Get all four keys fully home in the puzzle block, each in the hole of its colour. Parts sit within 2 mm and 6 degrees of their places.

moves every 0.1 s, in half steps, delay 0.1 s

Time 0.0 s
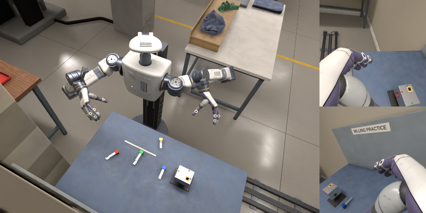C554 R441716402582553478487480403096t515488623i521606624m504606625r487607622l472604602e372766470 L575718395467568434407490536096t515512623i521394624m504394625r487393622l472396602e624723482

hold
R500498500 L500498500
R500490500e500490500 L500490500e500490500
R500480500e500480500 L500480500e500480500
R500470500e500470500 L500470500e500468500
R500462500e500462500 L500462500e500462500
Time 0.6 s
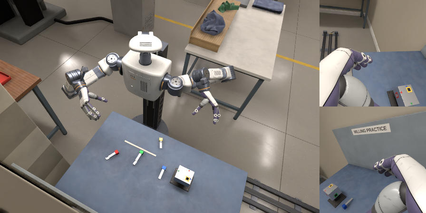C554 R441714402582553478487480403096t515488623i521606624m504606625r487607622l472604602e372762470 L575715395467568434407490536096t515512623i521394624m504394625r487393622l472396602e624719482

R500452500e499452497 L500452500e499454497
R500446500e500448496 L500446500e500450496
R500448500e499448497 L500448500e499450497
R500452500e501452498 L500452500e500452500
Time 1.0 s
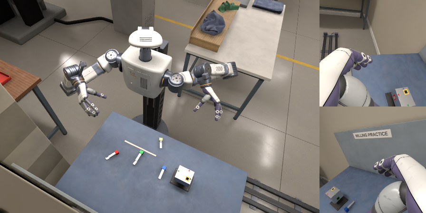C554 R441704402582553478487480403096t515488623i521606624m504606625r487607622l472604602e372752469 L575706395467568434407490536096t515512623i521394624m504394625r487393622l472396602e624710481

R500452500e500452500 L500452500e500454500
R500452500e500452500 L500452500e500454500
R500454500e500454500 L500454500e500454500
R500456500e500456500 L500456500e500454500
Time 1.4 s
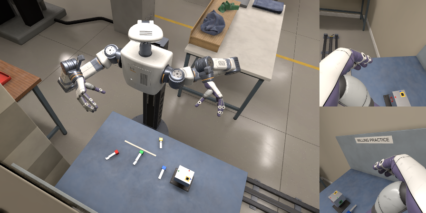C554 R441695402582553478487480403096t515488623i521606624m504606625r487607622l472604602e371743469 L575696395467568434407490536096t515512623i521394624m504394625r487393622l472396602e624701481

R500456500e500456500 L500456500e500456500
R500456500e499456502 L500456500e500456500
R500456500e500454500 L500454500e500456500
R500456500e500456500 L500456500e500456500
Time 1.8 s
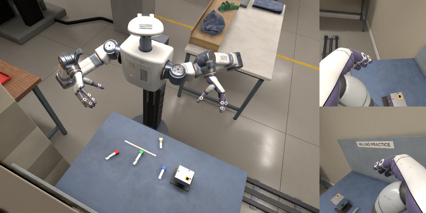C554 R441685402582553478487480403096t515488623i521606624m504606625r487607622l472604602e371734469 L575687395467568434407490536096t515512623i521394624m504394625r487393622l472396602e624692481

R500458500e500458500 L500458500e500456500
R500456500e500456500 L500456500e500456500
R500456500e500456500 L500456500e500456500
R500454500e500454500 L500454500e500456500
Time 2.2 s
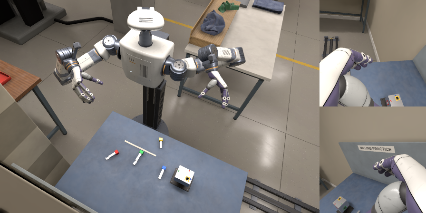C554 R441677402582553478487480403096t515488623i521606624m504606625r487607622l472604602e371726469 L575679395467568434407490536096t515512623i521394624m504394625r487393622l472396602e624683481

R500456500e500456500 L500456500e500456500
R500456500e500456500 L500456500e500456500
R500458500e500458500 L500458500e500456500
R500456500e500456500 L500458500e500456500
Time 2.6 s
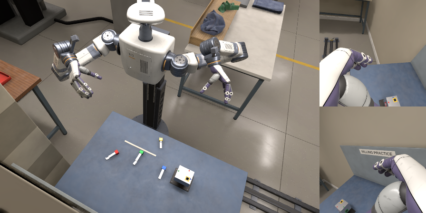C554 R441668402582553478487480403096t515488623i521606624m504606625r487607622l472604602e371717469 L575669395467568434407490536096t515512623i521394624m504394625r487393622l472396602e624675481

R500456500e500456500 L500458500e500456500
R500454500e500456500 L500456500e500456500
R500458500e500458500 L500456500e500456500
R500460500e501460503 L500458500e499458502
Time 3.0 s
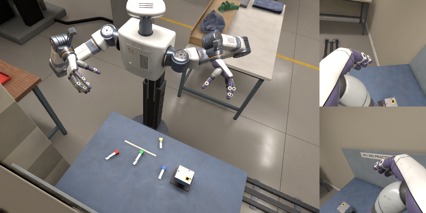C554 R441660402582553478487480403096t515488623i521606624m504606625r487607622l472604602e372708469 L575662395467568434407490536096t515512623i521394624m504394625r487393622l472396602e624666481

R500466500e501464506 L500466500e500462504
R500476500e501472506 L500476500e500470504
R500488500 L500488500
hold
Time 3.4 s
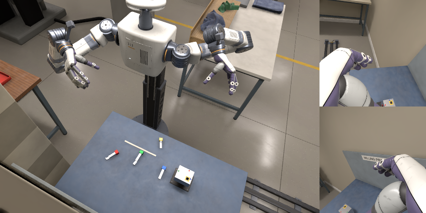C554 R441654402582553478487480403096t515488623i521606624m504606625r487607622l472604602e372703470 L575656395467568434407490536096t515512623i521394624m504394625r487393622l472396602e624660482

R500498500
hold
hold
hold
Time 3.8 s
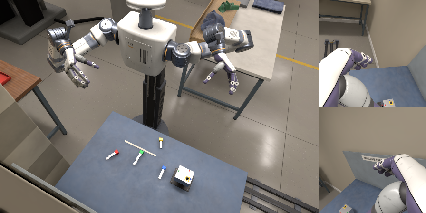C554 R441654402582553478487480403096t515488623i521606624m504606625r487607622l472604602e372703470 L575656395467568434407490536096t515512623i521394624m504394625r487393622l472396602e624660482

hold
Li499500500m500508500r500503501
Li497500500m500530494r500525500l501510505
Li495500500m501553474r501555484l504540505
Li495500500m502550454r502558458l507562483
Lm502529458r502537446l506551456
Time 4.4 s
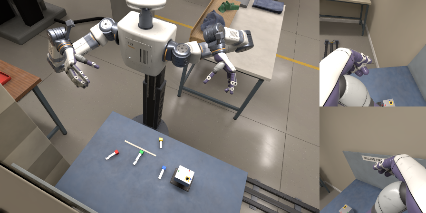C554 R441654402582553478487480403096t515488623i521606624m504606625r487607622l472604602e372703470 L575656395467568434407490536076t515512623i516395624m505448599r488448604l476439606e624660482

Lm501509476r501512463l503523457
Lr501501485l500502474
Lm500500498l500500494
Lm500500499r500500498l501500498
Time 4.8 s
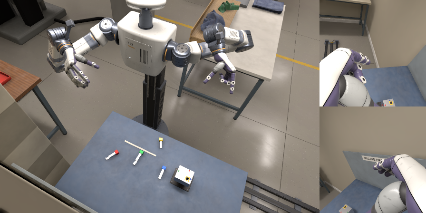C554 R441654402582553478487480403096t515488623i521606624m504606625r487607622l472604602e372703470 L575656395467568434407490536072t515512623i515395624m506457575r490460567l478461562e624660482

Lr500500499l501500498
Ll501500498
Ll500500499
Ll500499499
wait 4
B500498497
B500488486
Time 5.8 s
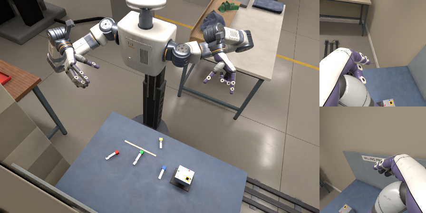C554 R441654402582553478487480403096t515488623i521606624m504606625r487607622l472604602e371703470 L574656395467568434408490537072t515512623i515395624m506456575r490460566l479461559e623660482

B500473469
B501458453
B502448441
B504443435
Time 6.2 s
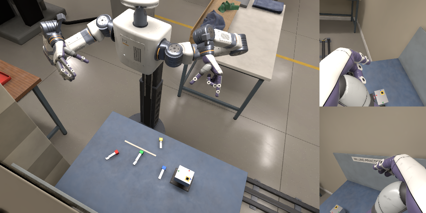C554 R416654416578553468475480405096t515488623i521606624m504606625r487607622l472604602e354703493 L547656392458568439413490548072t515512623i515395624m506456575r490460566l479461559e605660473

B507446438
B509453446
B508465458
B505480476
